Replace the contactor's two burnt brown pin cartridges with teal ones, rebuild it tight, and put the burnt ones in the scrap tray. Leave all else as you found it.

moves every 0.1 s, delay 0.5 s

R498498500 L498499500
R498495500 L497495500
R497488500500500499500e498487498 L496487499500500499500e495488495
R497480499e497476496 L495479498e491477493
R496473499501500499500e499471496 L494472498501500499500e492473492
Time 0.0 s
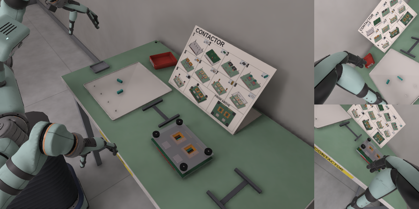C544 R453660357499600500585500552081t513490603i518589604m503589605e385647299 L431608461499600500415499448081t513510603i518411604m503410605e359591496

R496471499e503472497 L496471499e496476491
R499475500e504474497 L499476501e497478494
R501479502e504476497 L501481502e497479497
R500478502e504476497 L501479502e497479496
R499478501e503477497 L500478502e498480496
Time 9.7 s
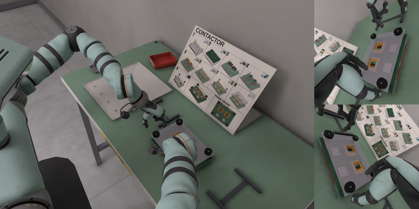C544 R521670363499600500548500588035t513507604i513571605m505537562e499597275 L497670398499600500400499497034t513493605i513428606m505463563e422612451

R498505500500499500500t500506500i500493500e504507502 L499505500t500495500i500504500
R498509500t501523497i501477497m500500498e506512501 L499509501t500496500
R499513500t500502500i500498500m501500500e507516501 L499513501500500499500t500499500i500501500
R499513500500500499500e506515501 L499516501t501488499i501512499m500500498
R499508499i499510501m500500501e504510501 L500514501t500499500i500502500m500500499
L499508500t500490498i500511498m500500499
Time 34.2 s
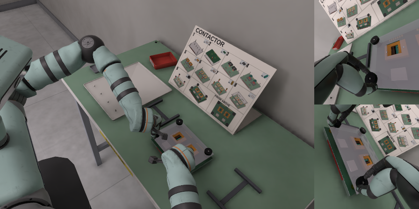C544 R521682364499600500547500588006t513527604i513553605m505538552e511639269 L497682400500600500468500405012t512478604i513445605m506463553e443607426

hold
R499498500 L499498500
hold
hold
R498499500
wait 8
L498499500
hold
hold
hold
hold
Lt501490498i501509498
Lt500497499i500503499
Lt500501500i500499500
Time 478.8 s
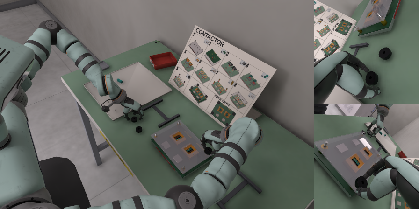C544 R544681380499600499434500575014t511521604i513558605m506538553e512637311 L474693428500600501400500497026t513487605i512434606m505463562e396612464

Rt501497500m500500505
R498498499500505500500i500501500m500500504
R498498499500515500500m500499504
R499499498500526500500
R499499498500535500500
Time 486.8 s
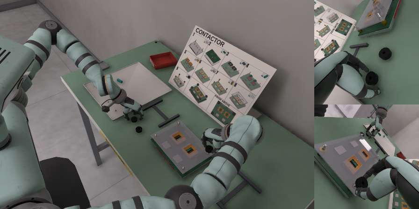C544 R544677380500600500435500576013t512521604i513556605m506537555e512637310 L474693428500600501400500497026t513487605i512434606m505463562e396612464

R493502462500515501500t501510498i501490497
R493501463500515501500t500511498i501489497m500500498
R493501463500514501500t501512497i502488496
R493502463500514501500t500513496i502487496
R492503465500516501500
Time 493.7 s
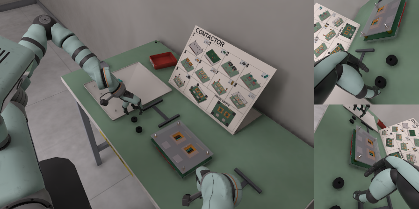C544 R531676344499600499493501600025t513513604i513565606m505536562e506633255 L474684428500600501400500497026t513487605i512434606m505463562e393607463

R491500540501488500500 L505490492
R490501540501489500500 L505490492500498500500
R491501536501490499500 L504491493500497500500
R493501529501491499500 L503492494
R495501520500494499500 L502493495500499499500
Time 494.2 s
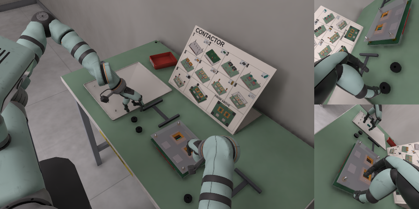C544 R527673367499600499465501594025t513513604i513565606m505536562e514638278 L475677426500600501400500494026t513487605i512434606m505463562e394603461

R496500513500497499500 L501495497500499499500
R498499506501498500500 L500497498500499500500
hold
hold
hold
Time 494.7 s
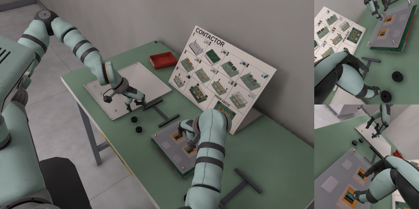C544 R523674387499600499446500584025t513513604i513565606m505536562e514640301 L478673422499600501401500489026t513487605i512434606m505463562e398600459

hold
hold
R500498498
hold
hold
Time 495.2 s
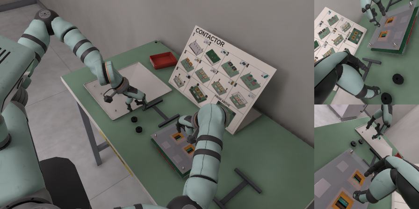C544 R522675391499600499443500582025t513513604i513565606m505536562e513640306 L479672421500600501401500488026t513487605i512434606m505463562e399600459

hold
Rt500499501i500501500
Rt500494501i501507501m500501510
Rt500486501i503516500m499512529
Rt500481499i504520499m498532539
Rt500482498i504516498m499549531
Rm500538514
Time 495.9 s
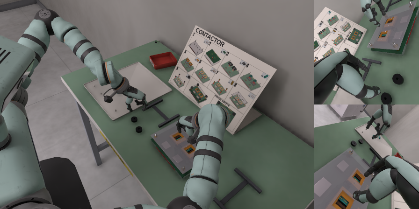C544 R523675391499600500443500582025t513513604i513565606m505536562e513640305 L479672421500600501401500488026t513487605i512434606m505463562e399600459

Rm500523502
Rm500511500
Rm500506500
hold
R499499500t500505501i500495501m500493500
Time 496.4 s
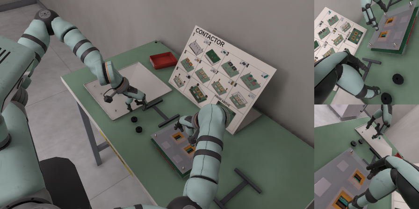C544 R523675391499600500443500582075t512493604i517587605m503573605e513640305 L479672421500600501401500488026t513487605i512434606m505463562e399600459

R499501500t500510501i500489501m500488500
R499503500t500514501i500488501m500489500
R499504499i500492500
R499505499t500505501i500499500m500499500
R499506499t500501500i500500499m500498500
R499506499i500501500m500500499
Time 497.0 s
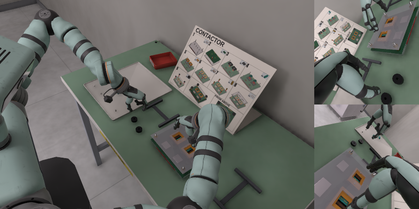C544 R523675391499600500443500582080t513492604i517585605m504585606e513641306 L479672421500600501401500488026t513487605i512434606m505463562e399600459

R500506499500500499500t500506500i500497500m500498500
R500505499t500500499m500498500
R499504499t500500499i500499500m500499500
R499503499t500505500i500496500m500496500
R499502499t500502500i500499500m500499500
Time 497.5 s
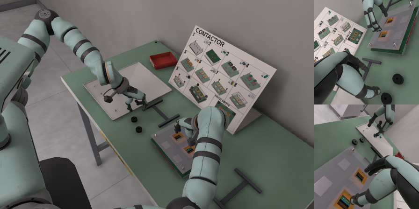C544 R523678391499600500443500582060t513504605i517576606m504577606e513642306 L479672421500600501401500488026t513487605i512434606m505463562e399600459

Rt500507500i500496500m500497500
Rt500498500i501500500m500499500
Rt500497500
Ri500501500
hold
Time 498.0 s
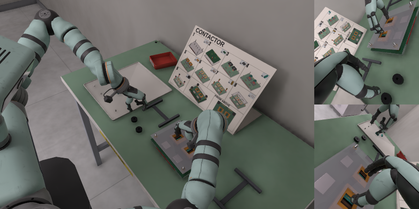C544 R523681391500600499443500582055t513506604i517574605m504575605e512644306 L479672421500600501401500488026t513487605i512434606m505463562e399600459

R499499499
R499500499
R498502499
R499503499
R499502499
R499502500
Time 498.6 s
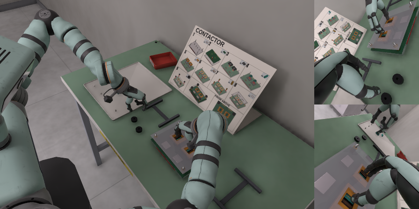C544 R523682391500600500443500582053t513506604i518572606m504572605e512644306 L479672421500600501401500488026t513487605i512434606m505463562e399600459

R499502500
R499502499
hold
hold
hold
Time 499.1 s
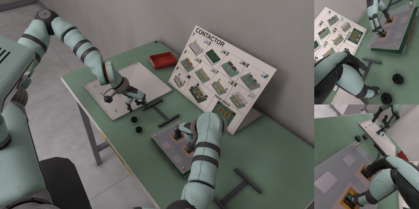C544 R523684391500600500443500582053t513506604i518572605m504572605e512645306 L479672421500600501401500488026t513487605i512434606m505463562e399600459

Rt500505500i500496500m500495500
hold
Rt500505500i500496500m500495500
Rt500505500i500495500m500495500
Rt500504500i500495500m500495500
Rt500504500i500495500m500495500
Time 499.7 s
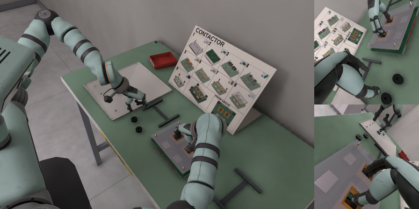C544 R523685391500600499443500582053t513506604i518572606m504572605e512646306 L479672421500600501401500488026t513487605i512434606m505463562e399600459

Rt500504500i500494500m500495500
Rt500501500i500499500m500499500
Rt501511499i500493499m500497499
Rt502521495i500487497m500494498
Rt502527492i500483495m500491497
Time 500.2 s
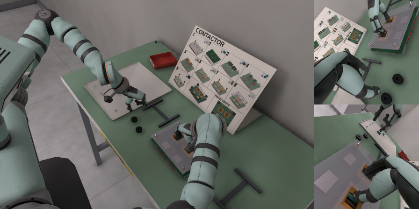C544 R523685391500600500443500582037t513514605i518564606m504564606e512646306 L479672421500600501401500488026t513487605i512434606m505463562e399600459

hold
Rt502527492i499481495m500489497 L499498499
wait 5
R499497499
R499495499
R499493499
R500493499
R500493499
R499494499
R499494498
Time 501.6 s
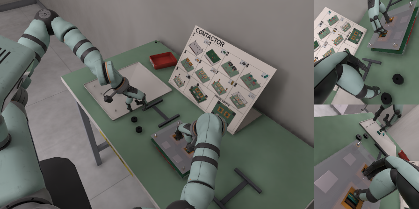C544 R523685391500600499443500582034t513516604i517562605m503563605e512646306 L479672421500600501401500488026t513487605i512434606m505463562e399600459

R500494498
R499494499
R499494499
R499494499
R499495499
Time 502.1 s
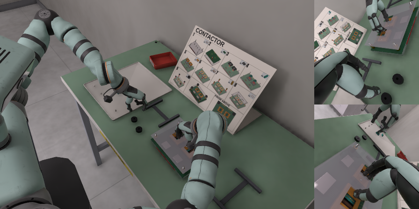C544 R523682391500600500443500582034t513515604i517562605m503562605e512644305 L479672421500600501401500488026t513487605i512434606m505463562e399600459

R499496499
hold
hold
hold
R499497499
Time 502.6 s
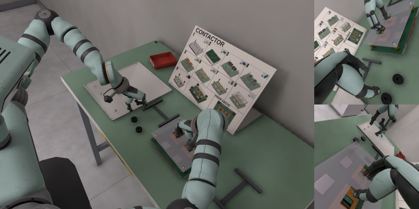C544 R523680391500600500443500582034t513515604i517562605m503562605e513643305 L479672421500600501401500488026t513487605i512434606m505463562e399600459

R499496499
R499495500
R499494499
R499493499
R499492499e501494502
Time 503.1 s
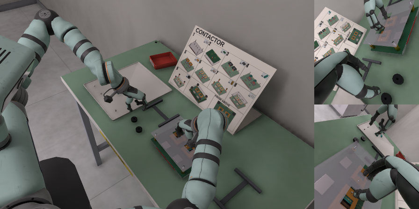C544 R523679391500600500443500582034t513515604i517562605m503562605e513643305 L479672421500600501401500488026t513487605i512434606m505463562e399600459

R499493499e501494502 Le502498498
R498493499
R498493499
R499493499
R499494500
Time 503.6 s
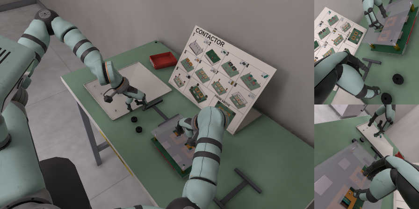C544 R523677391500600500443500582034t513515604i517562605m503562605e513642306 L479672421500600501401500488026t513487605i512434606m505463562e399600459

R500496500
R500497499
Rt501528491
hold
hold
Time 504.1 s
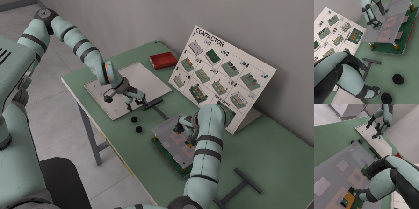C544 R523674391500600500443500582034t513515604i517562605m503562605e513640305 L479672421500600501401500488026t513487605i512434606m505463562e399599458

hold
R502498496500503500500
R505498492500506500500
R509498488500509500500
R511497485500512500500
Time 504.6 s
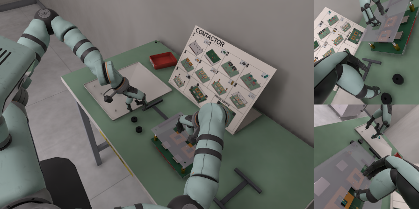C544 R523674391500600500443500582034t512516604i517562605m503563605e513639306 L479672421500600501401500488026t513487605i512434606m505463562e399599458

R513496484500513500500
R514497483500514500500
R515497483500514500500
R515497483500514500500
R514498483500514500500
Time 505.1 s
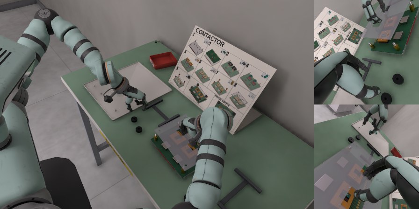C544 R527674387500600499455500589034t512516604i517562605m503563605e514639299 L479672421500600501401500488026t513487605i512434606m505463562e399599458

R513498483500514500500
R513497484500515500500
R513498484500514500500
R513498484500514500500
R513498484500514500500
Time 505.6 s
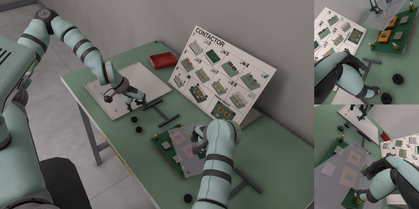C544 R536673377500600500480500598034t512516604i517562605m503563605e515638288 L479672421500600501401500488026t513487605i512434606m505463562e399599458

R514497483500514500500
R514497483500514500500
R513497484500514500500
R512498484499515500500t503528492
R511500485500515500500
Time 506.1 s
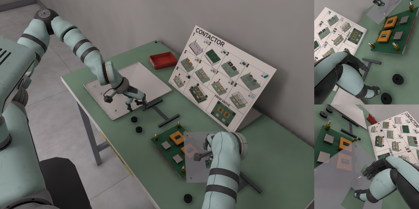C544 R544673369499600500508500600034t512516604i517562605m503563605e514636279 L479672421500600501401500488026t513487605i512434606m505463562e399599458

R511501486500514499500
R510501486500514499500
R510500486500514500500
R510500486500514500500
R510500487500514500500
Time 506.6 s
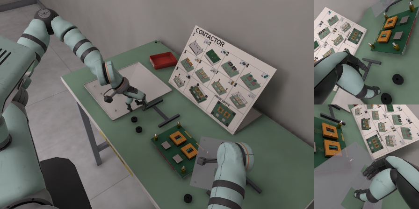C544 R552673360499600500535500594034t512515604i517562605m503563605e513633272 L479672421500600501401500488026t513487605i512434606m505463562e399599458

R510500487500514500500e499495498
R510500487499514500500e499494498
R510500487499514499500
R510502487500514499500
R508509491500511500500
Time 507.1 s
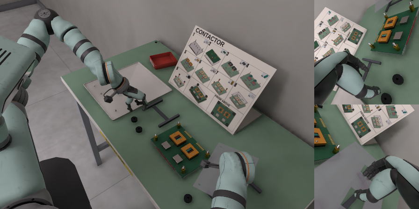C544 R558675353499600500557500582034t512515604i517562605m503562605e511632268 L479672421500600501401500488026t513487605i512434606m505463562e399599458

R504517495500506500500
R501521498500503500500
R499521499
R498516500t504528491
R498510500
